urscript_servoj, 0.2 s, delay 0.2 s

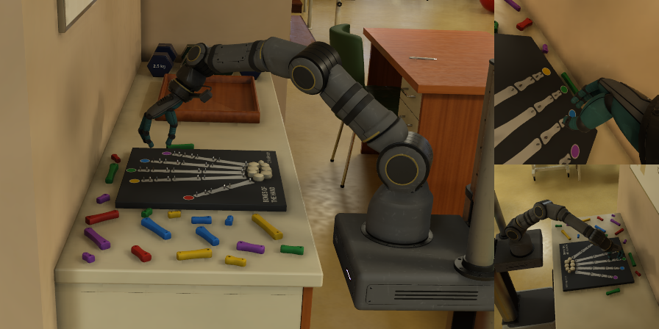R joints 21 44 -26 63 53 60 -70, 570 -262 74, -1 0 -100, 98 21 -1, 28, tips 12 19 104, 18 60 105, 3 60 105. Torso joints 512. Base. Camera 466 1422 658, -6 -93 -35, -100 5 4
servoj([0.3640, 0.7629, -0.4582, 1.1012, 0.9313, 1.0525, -1.2258])
rq_move(166)
set_thumb([0.012, 0.019, 0.104])
set_index([0.018, 0.060, 0.105])
set_middle([0.003, 0.060, 0.105])
set_torso([0.512])
set_base([0.000, 0.000, 0.0000])

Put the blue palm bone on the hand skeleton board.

servoj([0.3863, 0.9087, -0.4268, 0.8527, 0.9261, 1.1186, -1.1692])
set_middle([0.004, 0.060, 0.105])
set_base([0.000, 0.000, -0.0001])
